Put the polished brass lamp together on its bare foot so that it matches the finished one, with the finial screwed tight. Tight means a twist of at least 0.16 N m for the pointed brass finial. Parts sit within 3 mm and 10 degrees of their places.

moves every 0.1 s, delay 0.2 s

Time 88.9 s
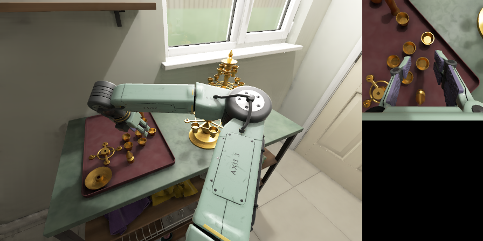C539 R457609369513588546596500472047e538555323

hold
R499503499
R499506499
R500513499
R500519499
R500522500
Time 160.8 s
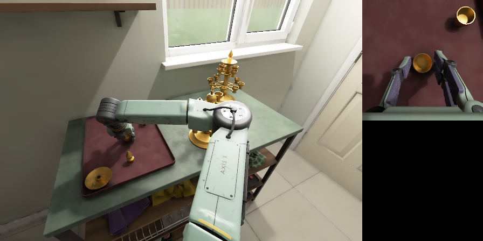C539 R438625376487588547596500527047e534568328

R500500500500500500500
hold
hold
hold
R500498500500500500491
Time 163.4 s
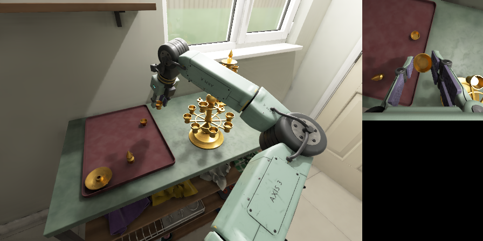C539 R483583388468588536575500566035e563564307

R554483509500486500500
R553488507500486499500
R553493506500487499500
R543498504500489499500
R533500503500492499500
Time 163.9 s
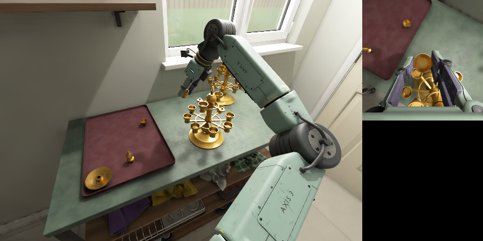C539 R511574392460588526556501583035e567567304

R517501501500496499500
hold
hold
hold
R499504501
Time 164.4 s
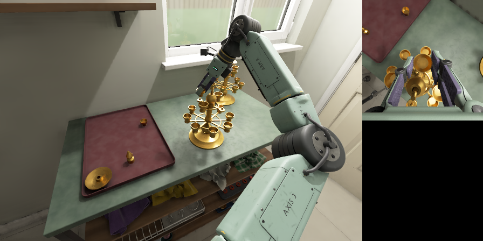C539 R522574393458588523547500588035e567567304

R499509501
R500512501
R500511500
R500507500
R500503500
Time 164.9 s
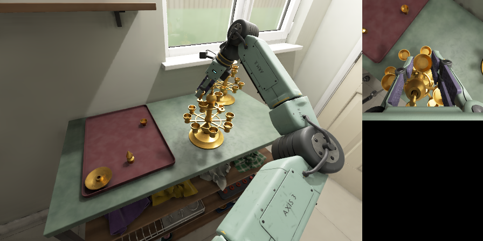C539 R522577393458588522548500588035e568569304

hold
hold
R500500500500500500514
R500500500500500500512
hold
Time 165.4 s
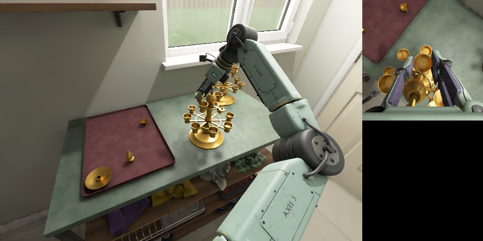C539 R522579393458588523548500588035e568570303

hold
R500498500
R500488500
R497478502
R488481507500502500500
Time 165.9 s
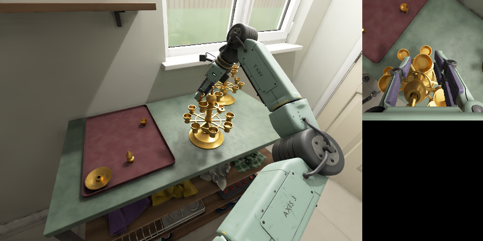C539 R522579393458588523548500588048e568570303

R477492514500505500500
R465505521500508500500
R456514523501510501500
R451521521501511500500
R450525517501511500500
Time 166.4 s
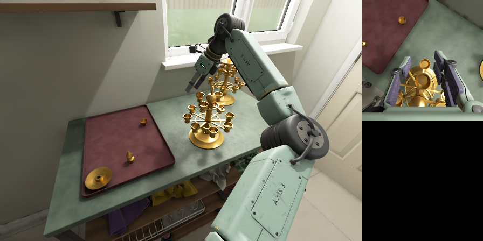C539 R511574400460588526555500584048e562564309

R451528512501512500500
R451532508501513501500
R453534504500512501500
R455536501500512500500
R455538499501512500500e485512513
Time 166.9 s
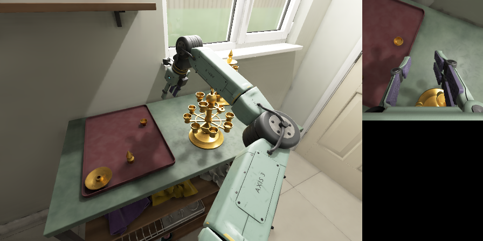C539 R485589407466588534572500570048e554567317

R456538497501512500500
R456539496500512500500
R459538495500511500500
R466532496500509500500
R475524497500507500500
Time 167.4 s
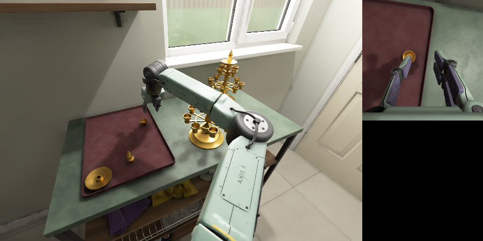C539 R461609407475588541585500552048e545572324

R487512498
hold
hold
hold
R500503499
R500506499501501501500
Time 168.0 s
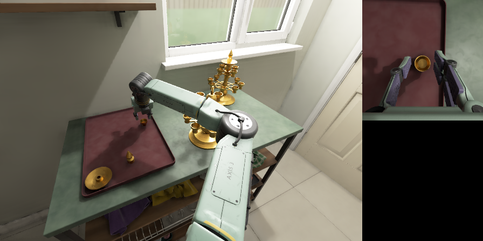C539 R452617405479588542589500545048e538575327

R501510500
R500512500500500500500
R500513500
R500513500
R501509500
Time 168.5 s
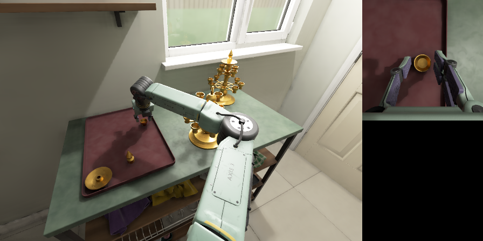C539 R452621405478588543589500545048e539577327

hold
hold
hold
R500500500500500500480
hold
hold
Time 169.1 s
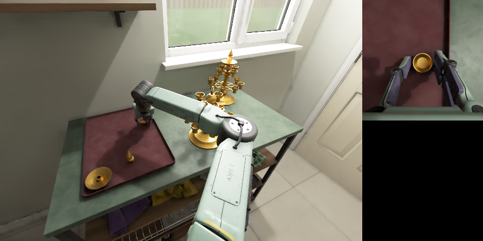C539 R453625405478588543589500545048e539579327

hold
hold
hold
R500495500
R500486500
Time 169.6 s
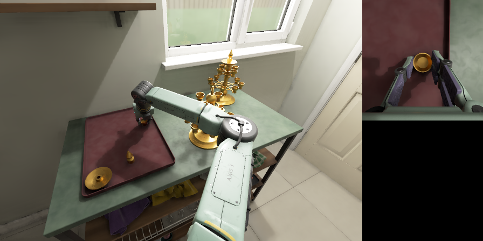C539 R453625405478588543589500545036e539579327

R500479500
R500478500
R500484500
R500493500
hold
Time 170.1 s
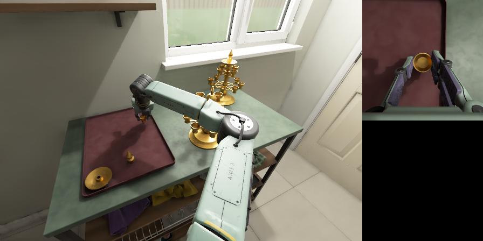C539 R453617405478588543589500545036e539575327

hold
hold
R508491493
R517481486
R526472479500501500500
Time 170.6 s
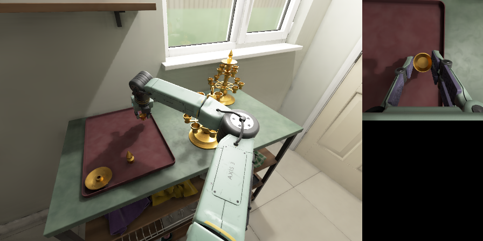C539 R453615405478588543589500545036e539574327

R531467475499501500500
R534465473499501500500
R535465473
R535466474499501499500
R535466474
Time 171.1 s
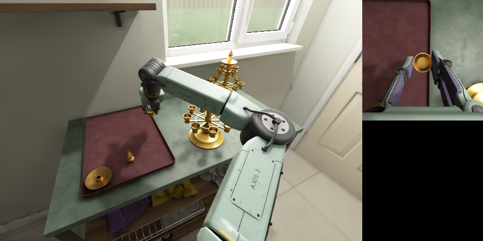C539 R468599392479587544590500543036e552567318

R536466474499501500500e523491475
R537467475498501500500
R538469476498501500500
R539470477499501500500
R543471477
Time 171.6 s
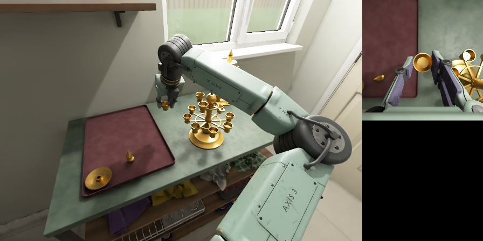C539 R487581379480588543591500542036e566561304

R545473479499501500500
R548477482499502500500
R551482486
R554491492500501500500
R554499500500501500500
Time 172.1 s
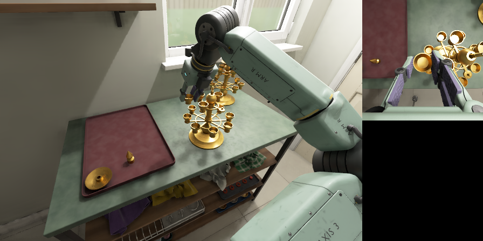C539 R511568367481588543592500539036e576559287

R551509509500501500500e510518487
R547517515500502500500e508521492
R538519517
R526515515501501499500
R512509508
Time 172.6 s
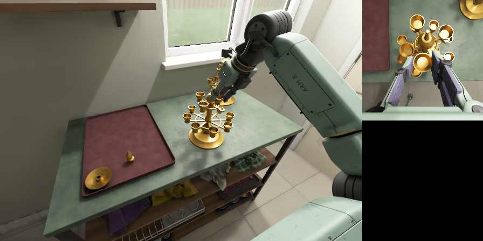C539 R539571371481588544593501538036e583568277

R503503503
hold
hold
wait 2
R500502500
R500505501
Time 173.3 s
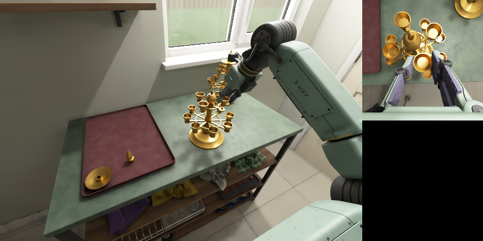C539 R542574373482588545593500537036e584570277

R500507501
R499509500
R500510500
R500509500
R500505500
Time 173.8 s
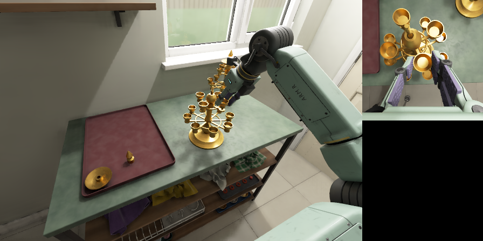C539 R542578373482588545593500537036e584572277

R500502500
hold
hold
R500500500500500500515
R500500500500500500511
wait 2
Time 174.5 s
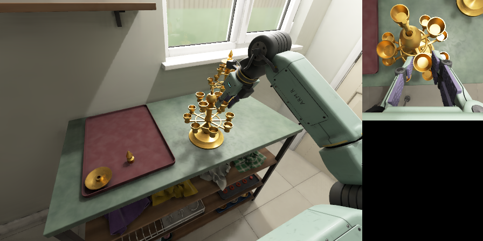C539 R542579373482588545593500537036e584573276

hold
hold
R500494500
R500484500
R497476498
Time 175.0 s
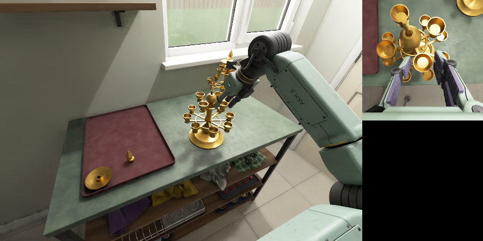C539 R542579373482588545593500537047e584573276

R491475495499500500500
R479480489497500499500
R465488482495500498500
R454496476494500497500
R448502474494500497500
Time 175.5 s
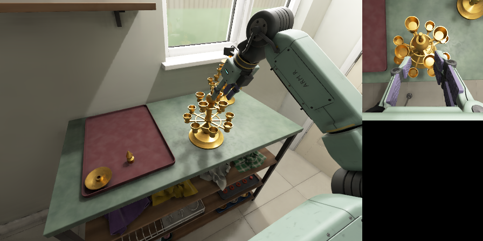C539 R536568370483589542593500537047e582565278

R448506475494500498500
R450509477494500498500
R448512476493500498500
R448514477493500498500e483487522
R449515479494500498500
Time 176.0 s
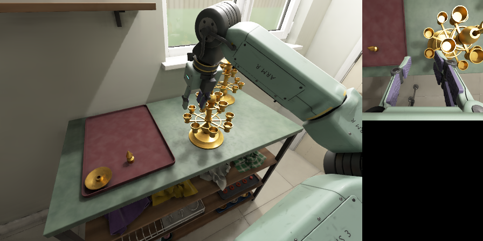C539 R506571356488594531593499537047e575554286

R450517480494500498500
R449520479494499498500
R449521480494499499500
R451521481494500499500e471493528
R451522481494500498500e466506538
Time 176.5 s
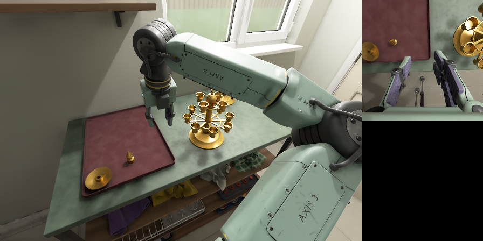C539 R481580346492597522593499537047e566548296

R450524482495499498500e463508538
R451525483495499499500e461502531
R452524482495500499500e459507531
R451525482494500498500e454515534
R451526483494499498500e452513529
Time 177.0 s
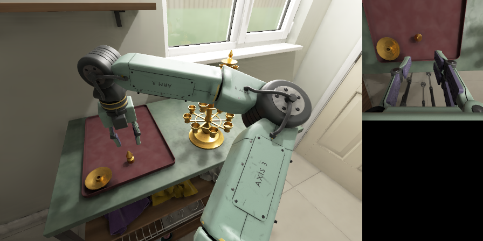C539 R455593336496599511593499537047e547547314

R452526483495499499500e453509522
R458522485496500499500
R466518488496500499500
R478512492
R491505497
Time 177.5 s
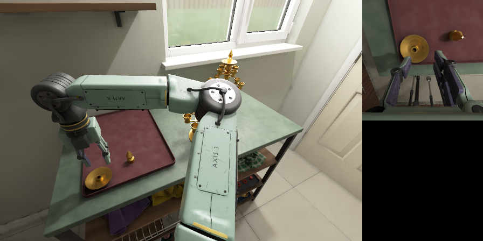C539 R428606327500600501593499538047e518553329

hold
hold
R501503500500500500484
R501506499
R501514499
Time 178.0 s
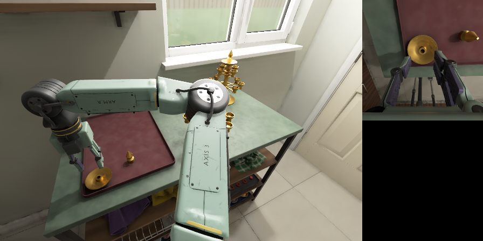C539 R426608326500600500593500538047e516553329

R500521500
R500525501
R500526500
R500525500
R500523500500500501500
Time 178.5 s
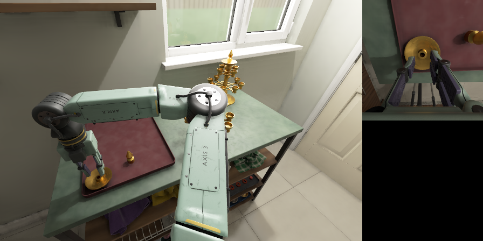C539 R426618326500600500593500538031e516557331

R500514500
hold
hold
hold
R500500500
R500500500500500500481
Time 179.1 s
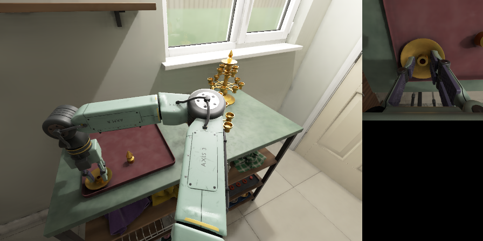C539 R426625326500600500593500538031e516561332

hold
hold
hold
hold
hold
R500495500
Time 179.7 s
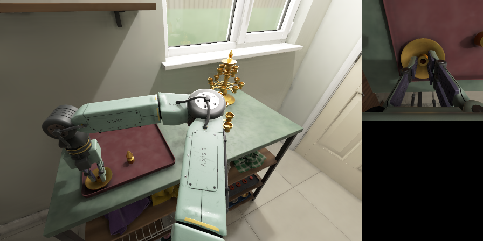C539 R426625326500600500593500538021e516561332

R500486500
R500479500
R500478500
R500484500
R500493500
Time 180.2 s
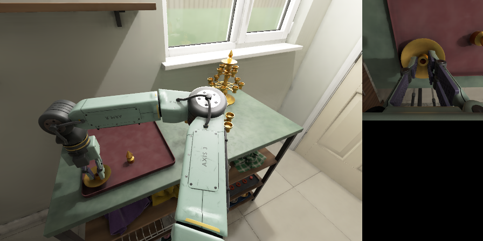C539 R426619326499600500593500538021e517558331

hold
hold
R510490506501501500500
R520480513502501501500
R530471519502502501500
